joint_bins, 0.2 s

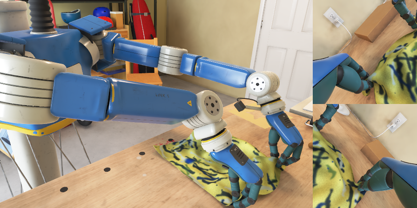R joints 90 48 -94 84 62 -62 82, 706 -144 24, 0 0 -100, 96 -26 0, 0, tips 15 42 126, 22 50 126, 5 47 126. L joints 82 20 -63 29 88 -52 -15, 796 43 23, 0 0 -100, -82 58 0, 0, tips 16 -38 125, 21 -51 126, 5 -48 124. Torso joints 551. Camera 694 -591 433, -36 84 -40, 92 39 1

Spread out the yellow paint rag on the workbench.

128 127 128 127 128 128 128 0 128 128 128 128 128 128 128 128 128 129 124 130 119 130 127 122 0 128 128 128 128 128 128 128 128 128 128
